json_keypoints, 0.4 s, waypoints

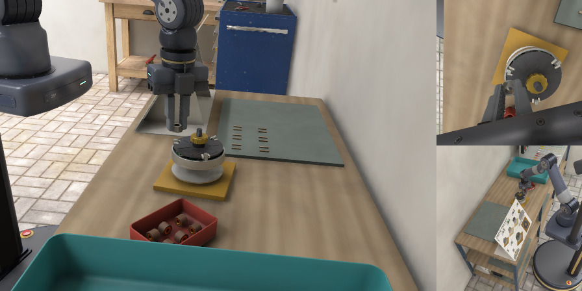R 527 -108 131, 0 0 -100, 74 67 0, 16. Base. Camera 796 -797 445, -22 87 -44, 96 28 7
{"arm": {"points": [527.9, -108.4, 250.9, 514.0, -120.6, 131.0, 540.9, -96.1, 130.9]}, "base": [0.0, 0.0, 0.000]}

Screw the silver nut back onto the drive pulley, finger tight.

{"arm": {"points": [567.8, -90.5, 268.3, 564.7, -99.7, 148.3, 571.9, -81.0, 148.4]}}
